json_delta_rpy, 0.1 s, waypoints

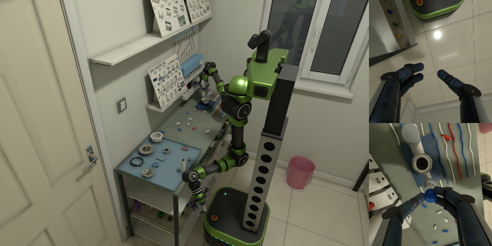R 588 -592 992, -5 1 -100, -96 26 5, 14, tips 0 -17 145, 12 13 146, -12 14 146. L 160 477 765, 0 0 -100, -94 35 0, 26, tips 0 22 146, 12 -21 146, -12 -21 146. Base. Camera -169 1314 1980, 37 -74 -56, -89 -45 0

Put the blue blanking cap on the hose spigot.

{"right": {"position": {"x": -0.2, "y": 0.1, "z": -1.1}, "grip": 0.00, "thumb": {"thumb_x": 0.0, "thumb_y": 13.8, "thumb_z": -4.9}, "index": {"index_x": 0.0, "index_y": -9.3, "index_z": -3.5}, "middle": {"middle_x": 0.0, "middle_y": -11.8, "middle_z": -4.8}}, "left": {"position": {"x": 0.0, "y": 0.4, "z": -0.3}, "rotation": {"roll": -0.1, "pitch": -0.1, "yaw": 0.4}, "index": {"index_x": 0.0, "index_y": 0.1, "index_z": 0.0}, "middle": {"middle_x": 0.0, "middle_y": 0.1, "middle_z": 0.0}}, "base": {"forward": 0.0, "left": -0.5, "turn_left": 0.0}}
